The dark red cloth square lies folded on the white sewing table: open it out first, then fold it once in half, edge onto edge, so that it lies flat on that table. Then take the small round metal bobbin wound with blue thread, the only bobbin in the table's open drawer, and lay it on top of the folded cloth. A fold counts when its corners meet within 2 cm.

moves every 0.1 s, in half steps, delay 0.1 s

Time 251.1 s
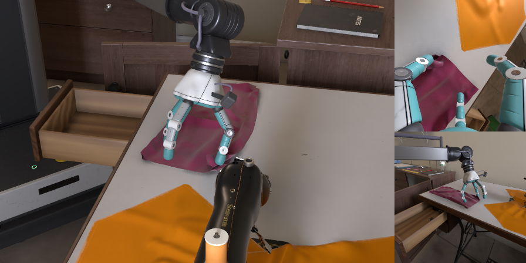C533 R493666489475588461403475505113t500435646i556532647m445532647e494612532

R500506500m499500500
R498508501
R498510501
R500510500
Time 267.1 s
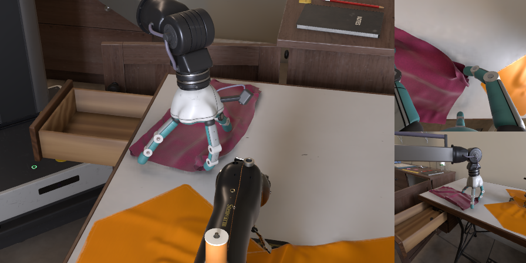C533 R501672489510598485455491411142t500388626i514508647m403556627e482612519

hold
hold
R505498491497500497500
R509496485493500494500
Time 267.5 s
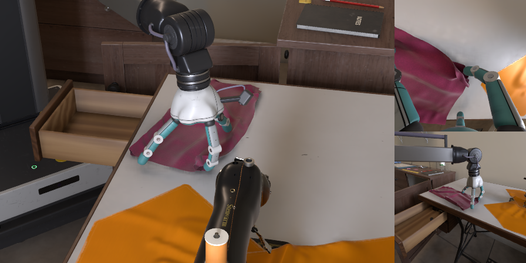C533 R501672489510598485455491411142t500388626i514508647m403556627e482612519

R510496483491500495500
R512496482491500495500
R513494484491500495500
R511494485491500495500
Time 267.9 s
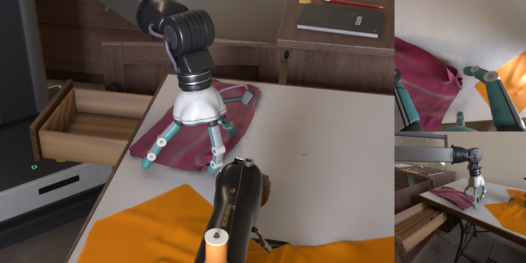C533 R504672485514597480454488412142t500388626i514508647m403556627e482612519

hold
hold
R500500500499500498500
hold
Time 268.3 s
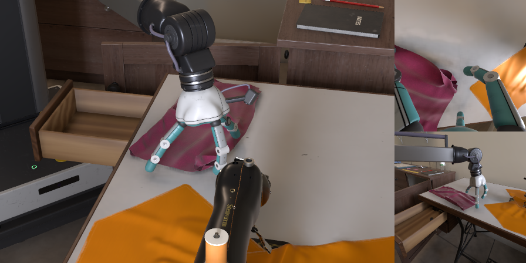C533 R505671483516596476454486412142t500388626i514508647m403556627e482612519

hold
R500494500
R500486500e500486500
R500484500e502484499
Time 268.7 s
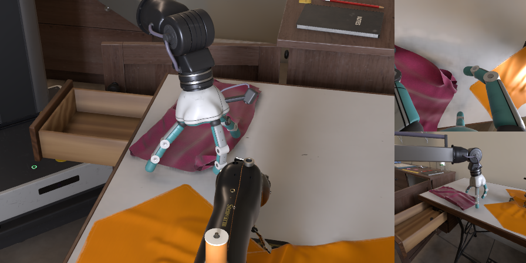C533 R505670483517596476454486412142t500388626i514508647m403556627e482612519

hold
hold
hold
hold
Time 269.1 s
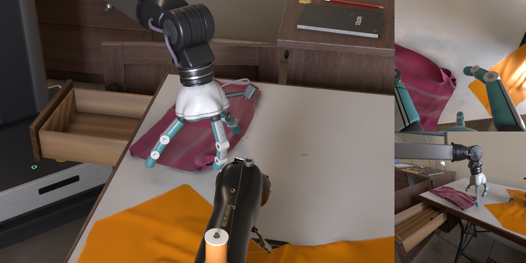C533 R505668483517596476454486412142t500388626i514508647m403556627e482610519

R505502511503500503500
R509504522506500504500
R511504528509500505500
R510504529509500505500
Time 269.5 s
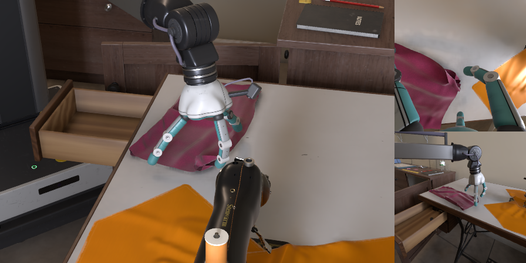C533 R507669487514597479454488412142t500388626i514508647m403556627e485610520

R509504527509500505500
R508504525508500503500
R506502515505500502500
hold
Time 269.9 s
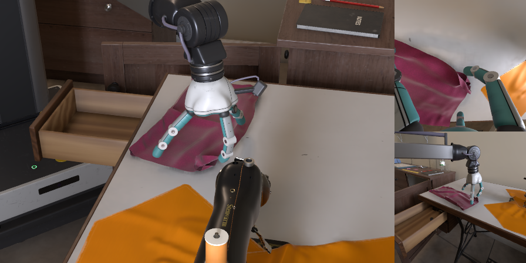C533 R508670492512598484454491411142t500388626i514508647m403556627e487609522

hold
hold
R500502500
R500506500
R500508500
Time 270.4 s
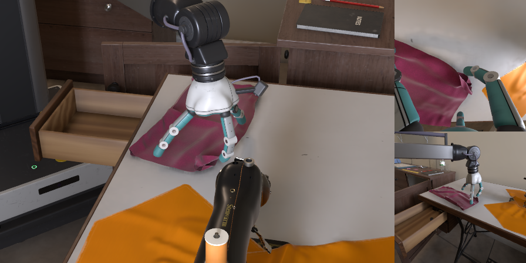C533 R509670492511598485454491411142t500388626i514508647m403556627e488610522

R500506500
hold
hold
R498500501
R493500505501500502500
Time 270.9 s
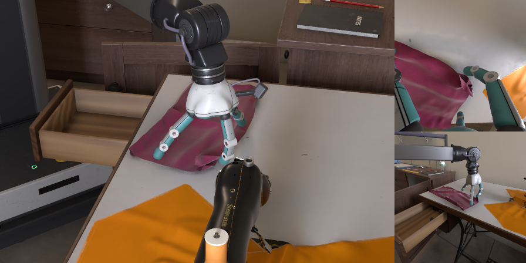C533 R509671492511598485454491411142t500388626i514508647m403556627e488611522

R490502506503500503500
R488502507506500504500
R485502506506500504500
R483502507504500505500
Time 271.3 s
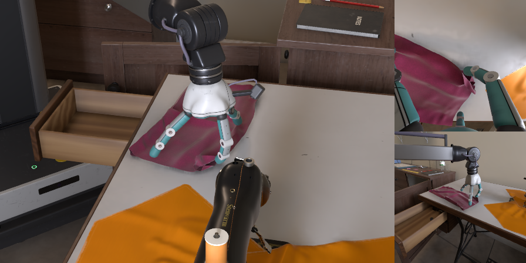C533 R506672494509599488455493411142t500388626i514508647m403556627e487611522

R484500504504500505500
R484500502
R482502503503500501500
R482502503503500501500
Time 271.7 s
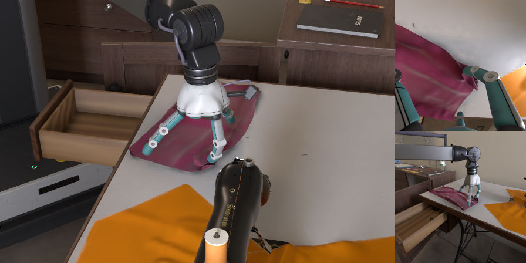C533 R502672495507599490455494411142t500388626i514508647m403556627e484611521

R486500502503500501500
R492498501
R496500502
hold
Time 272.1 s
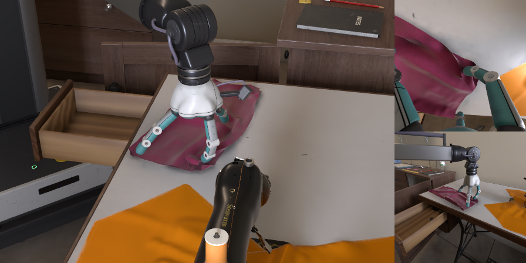C533 R500672495506599491455495411142t500388626i514508647m403556627e483611521

hold
R496500500501500502500
R489500500503500501500
R488500496
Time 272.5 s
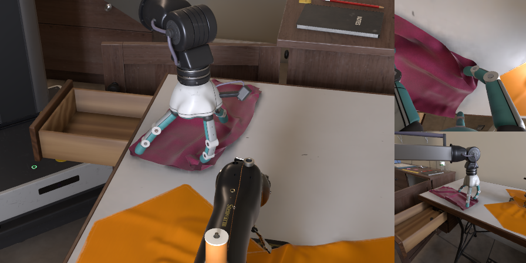C533 R499672495506600492455495411142t500388626i514508647m403556627e482611521

R489500494
hold
hold
hold
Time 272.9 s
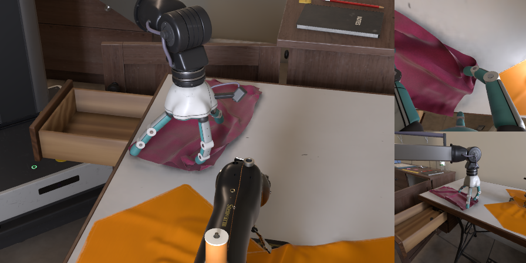C533 R498672494506600493455496411142t500388626i514508647m403556627e481611520

Ri507504499
Ri512507502
Ri516509505
Ri516509504
Ri516509502
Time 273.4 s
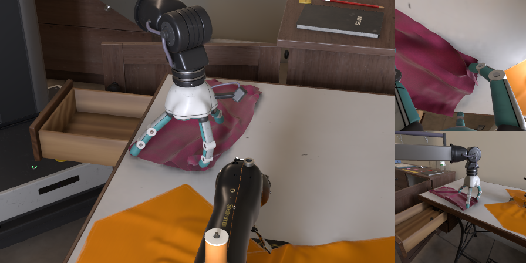C533 R498672495506600492455496411142t500388626i528516650m403556627e481611520

R500500500i514508500
Ri514508499
Ri513508499
Ri513508498
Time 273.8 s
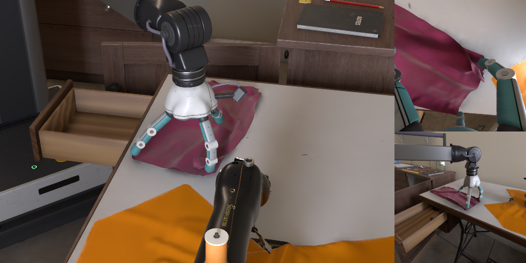C533 R498672495506600492455496411142t500388626i546526650m403556627e481611520

Ri512507497
Ri510506497
hold
hold
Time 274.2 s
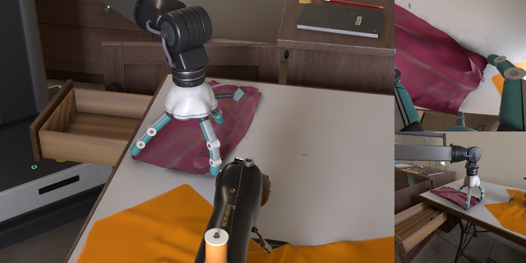C533 R498672495506600492455496411142t500388626i558534647m403556627e481611520

hold
hold
R500494500e502494499
R500482500e502482499
R500474500e502474499
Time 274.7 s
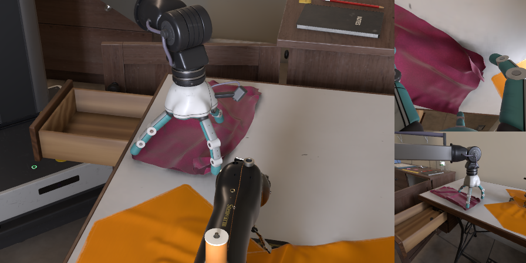C533 R498671495506600492455496411142t500388626i559534647m403556627e481610520

R500478500e502478499
hold
hold
hold
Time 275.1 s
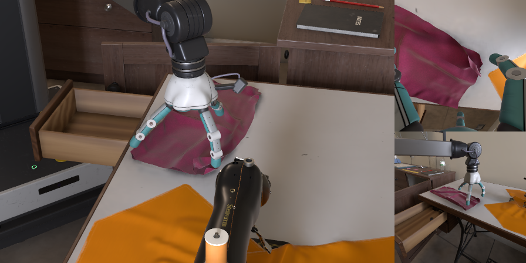C533 R498668495506600492455496411142t500388626i559534647m403556627e481606520

hold
R492500507501500502500
R486500514503500503500
R483500518505500502500
R485500517505500502500
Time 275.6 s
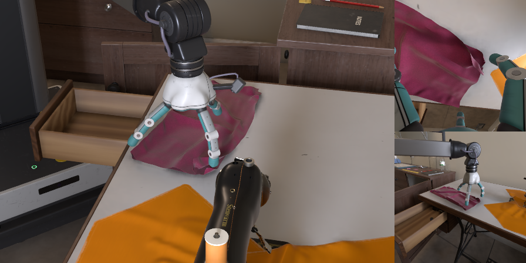C533 R496668497504600494455497411142t500388626i559534647m403556627e479607521

R485500517503500503500
R486500514503500503500
R490500508
R497500503
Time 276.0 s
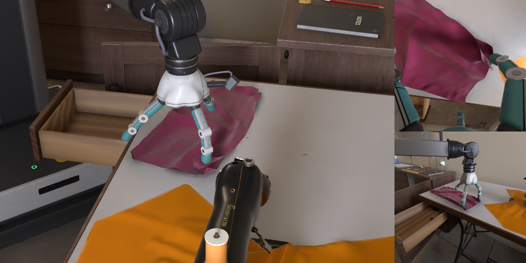C533 R493668500503600497455498411142t500388626i559534647m403556627e478607523

hold
hold
hold
R500508500e502508499
R500520500e502520499
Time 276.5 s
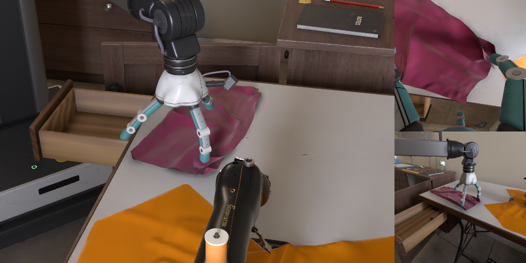C533 R493669500503600497455498411142t500388626i559534647m403556627e478607523

R500526500e502526499
R500518500e502518499
hold
hold
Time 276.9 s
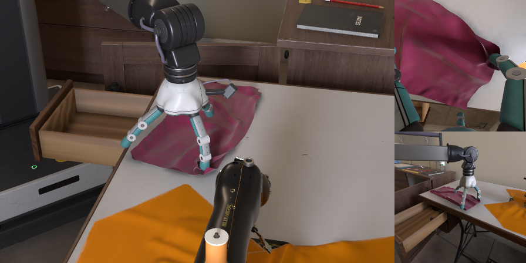C533 R493672500502600497455498411142t500388626i559534647m403556627e478611523

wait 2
R502500495
R505500491
R506500489
R506500489
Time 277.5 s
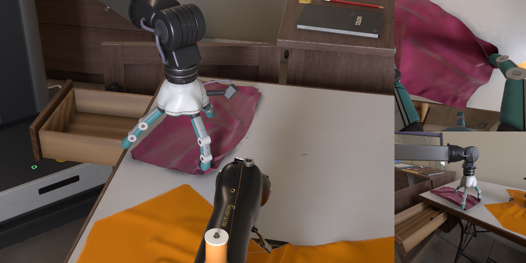C533 R493672499503600497455498411142t500388626i559534647m403556627e479611521

R506500489
R506500489
R507500491
R505500491
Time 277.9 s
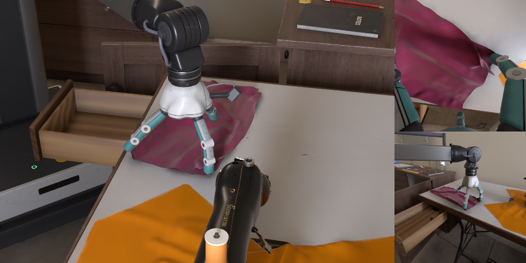C533 R495672497502600497455498411142t500388626i559534647m403556627e480611519

R504500494
hold
hold
hold
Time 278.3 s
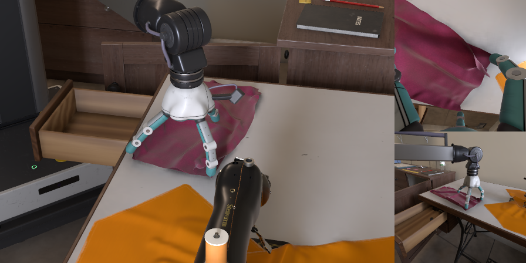C533 R495672496503600497455498411142t500388626i559534647m403556627e481611518

hold
R500502500
R500506500
R500508500
R498506501
R500500500
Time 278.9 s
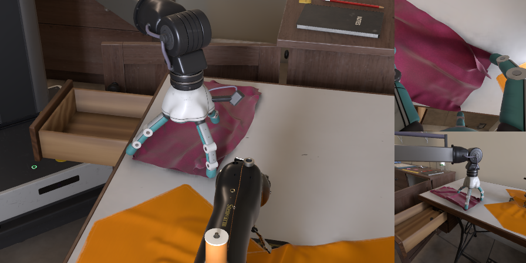C533 R495673496503600497455498411142t500388626i560535647m403556627e480612518

hold
hold
hold
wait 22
R500494500
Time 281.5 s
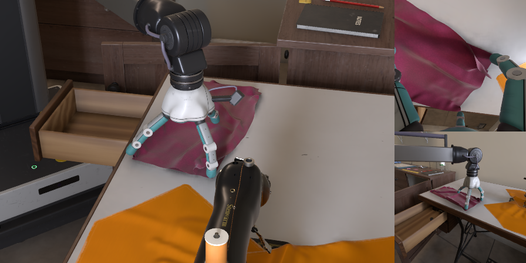C533 R495673496503600497455498411142t500388626i560535647m403556627e481612518

R500480500e500480500
R500466500e500466500
R500458500e500460500
R500466500e500466500
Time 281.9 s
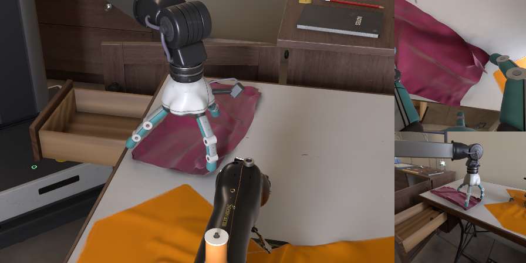C533 R495667495503600497455498411142t500388626i560535647m403556627e481606518

R500482500e500482500
R500496500
hold
hold
hold
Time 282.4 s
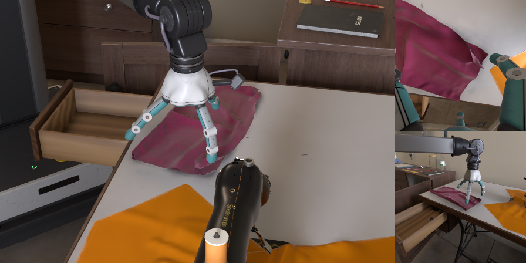C533 R495665495503600497455498411142t500388626i560535647m403556627e481603518

R493498509
R487498521
R483500527
R481500527501500502500
R481500527
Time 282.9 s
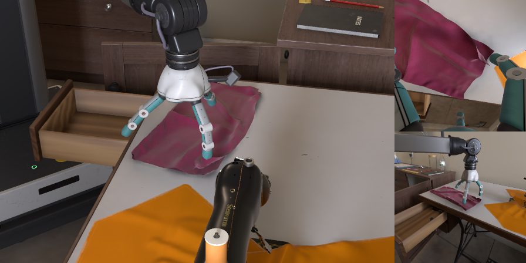C533 R493665500502600497455498411142t500388626i560535647m403556627e478603523

R482500529
R483502527
R485500521
R492500512
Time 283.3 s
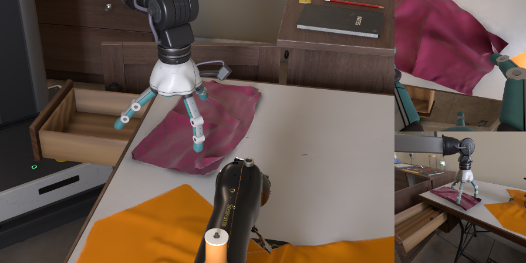C533 R489665506502600497455498411142t500388626i560535647m403556627e474603529

hold
hold
hold
R500510500e501510497
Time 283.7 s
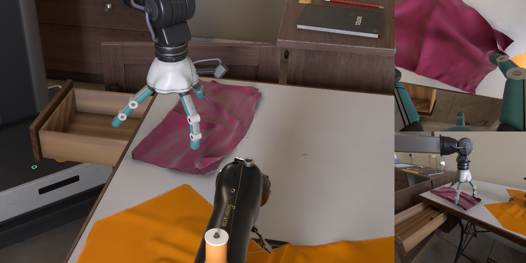C533 R488665507502600497455498411142t500388626i560535647m403556627e474603529

R500524500e501524497
R500536500e501536497
R500534500e501534497
R500520500e501520497
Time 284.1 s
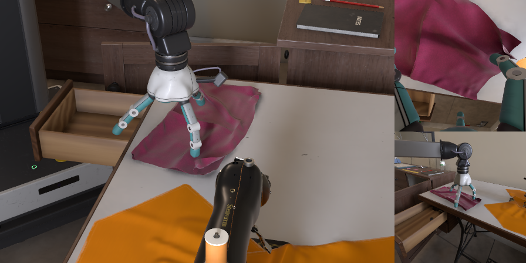C533 R488670507502600497455498411142t500388626i560535647m403556627e474608529

hold
hold
hold
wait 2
R504500494
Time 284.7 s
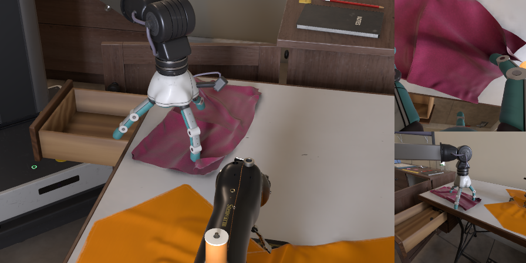C533 R488672507502600497455498411142t500388626i560535647m403556627e474610529

R508500488
R512500487
R512500487
R512500487
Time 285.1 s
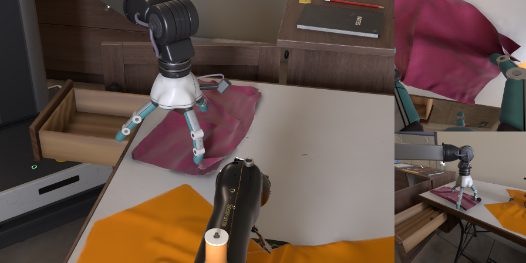C533 R490672504502600497455498411142t500388626i560535647m403556627e476610526

R510500487
R510500487
R509500485
R509500485
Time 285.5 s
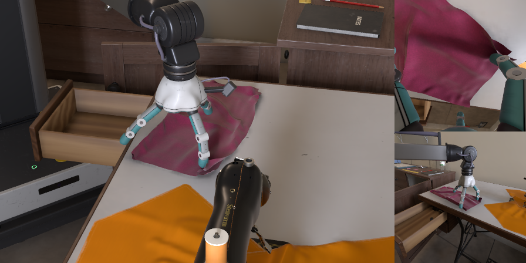C533 R492672501502600497455498411142t500388626i560535647m403556627e478610523

R509500485
R509500485
R507500486
R505500491
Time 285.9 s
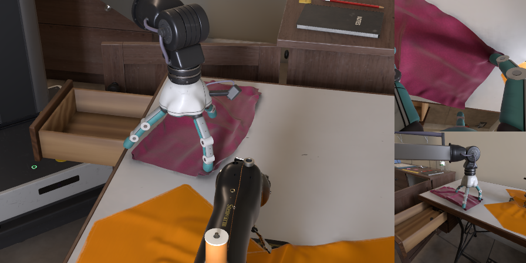C533 R494672498502600497455498411142t500388626i560535647m403556627e480610520

hold
hold
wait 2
R500502500
R500504500
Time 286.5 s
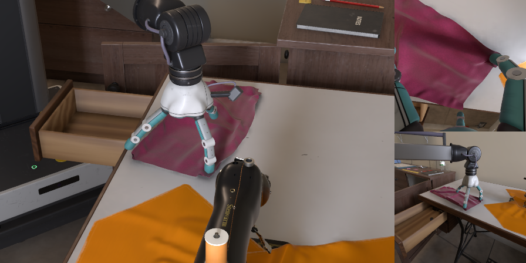C533 R495672497502600497455498411142t500388626i560535647m403556627e480610520

R500506500
R500508500
R500508500
hold
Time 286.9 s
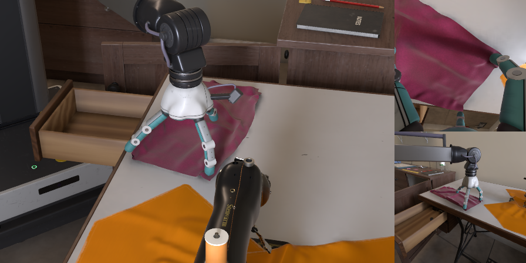C533 R495673498502600497455498411142t500388626i560535646m403556627e480612520

R500500500
hold
hold
hold
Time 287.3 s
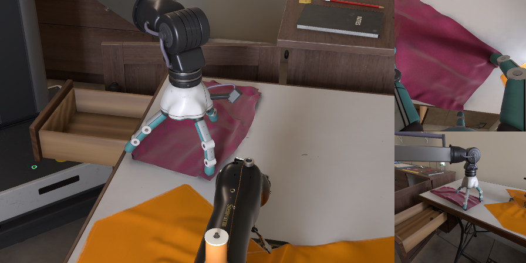C533 R495673498502600497455498411142t500388626i560535646m403556627e480612520

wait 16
R502494499
R502482499e501482497
R500466500e501466497
R498458501e499458498
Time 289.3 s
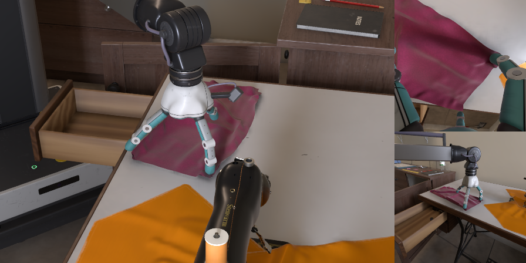C533 R495671497502600497455498411142t500388626i560535647m403556627e480608520

R500462500e500462500
R500476500e500476500
hold
hold
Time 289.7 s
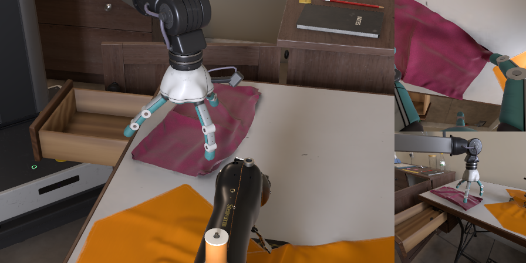C533 R495664497502600497455498411142t500388626i560535647m403556627e480603520

hold
hold
R504500498500510500500
R507500497499520498500
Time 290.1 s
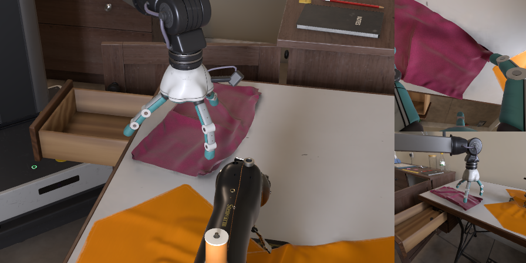C533 R495664497502600497455498411142t500388626i560535647m403556627e480603520

R510500498499528498500
R510500498499532498500
R510500498499532498500
R510500498498532496500
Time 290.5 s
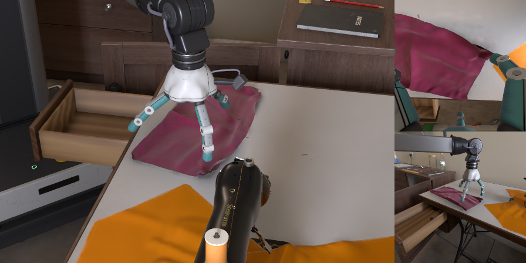C533 R497664497502600496436498423142t500388626i560535647m403556627e482603520

R510500498498532496500
R512500497499532498500
R512500497501532497500
R510500498500532496500
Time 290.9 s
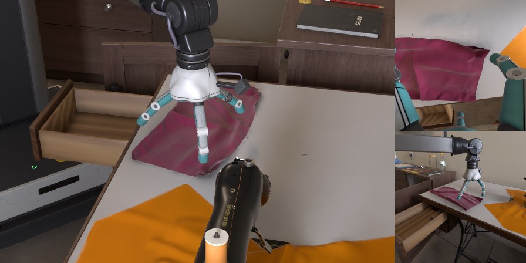C533 R499664496503600495420499441142t500388626i560535647m403556627e484603520

R507500497498528496500
R508500499499522498500
R504500500500514500500
R500500500
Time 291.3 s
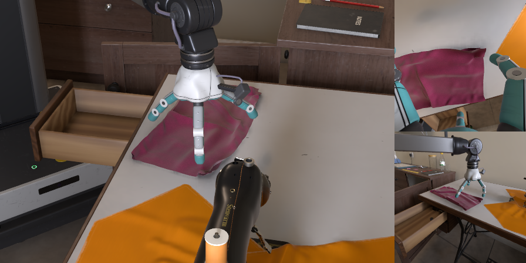C533 R501664496504600494410501457142t500388626i560535647m403556627e485603520

hold
hold
R505500517500496500500t500533520i498498500m529483519
R513500538500490500500t500537520i495497500m532481519
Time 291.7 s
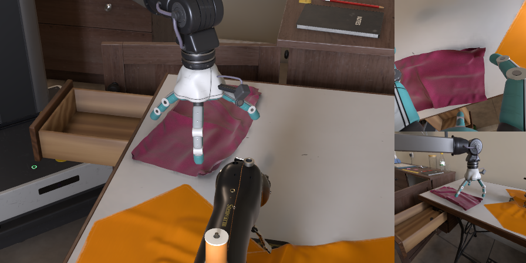C533 R501664497504600494410501457142t500395632i559534647m409553632e485603521

R521500561501486502500t500533515i492495500m529483515
R524500574503484503500t500516504i491495500m517490504
R528500584503482503500t500508501i490494500m512493501
R528500584503480501500t500505500i490494500m511494500
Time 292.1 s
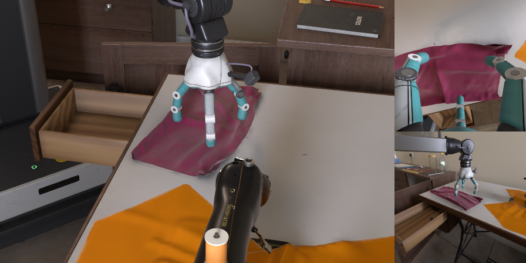C533 R506664512503600496415500447115t500430647i549528647m440534647e490603534

R530500585501480502500t500504500i490494500m510494500
R530500585502482504500t500505500i490494500m510494500
R529500586503482503500t500507500i490494500m510494500
R528500584503482501500t500509500i490494500m510494500
